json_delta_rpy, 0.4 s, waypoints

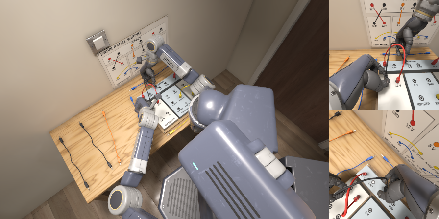R 367 -503 93, -36 45 -82, 81 -28 -51, 14, tips 15 26 124, 15 67 125, 6 43 74, -10 40 66, -22 39 59. L 344 -384 91, -25 -52 -82, -90 43 0, 2, tips 15 -35 124, 16 -57 126, 6 -45 64, -11 -43 56, -22 -41 51. Base. Camera 154 71 957, 11 -44 -89, -98 -18 -3

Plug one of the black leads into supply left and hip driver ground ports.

{"right": {"position": {"x": 0.1, "y": -3.3, "z": -0.3}, "rotation": {"roll": -1.4, "pitch": 3.6, "yaw": -2.8}, "thumb": {"thumb_x": 0.0, "thumb_y": 0.2, "thumb_z": -0.1}, "index": {"index_x": -0.5, "index_y": 0.4, "index_z": 0.0}, "middle": {"middle_x": -0.1, "middle_y": 0.2, "middle_z": 0.1}, "ring": {"ring_x": 0.0, "ring_y": -0.1, "ring_z": 0.0}, "little": {"little_x": 0.2, "little_y": 0.0, "little_z": 0.0}}, "left": {"position": {"x": 0.0, "y": 0.0, "z": 0.4}, "grip": 0.00, "thumb": {"thumb_x": 0.9, "thumb_y": -8.0, "thumb_z": -2.5}, "index": {"index_x": 0.9, "index_y": 8.6, "index_z": -2.8}, "middle": {"middle_x": 0.0, "middle_y": 0.1, "middle_z": 0.0}, "ring": {"ring_x": -0.2, "ring_y": -0.1, "ring_z": -0.3}, "little": {"little_x": 0.5, "little_y": 0.1, "little_z": 0.3}}, "base": {"forward": 0.0, "left": 0.1, "turn_left": 0.0}}
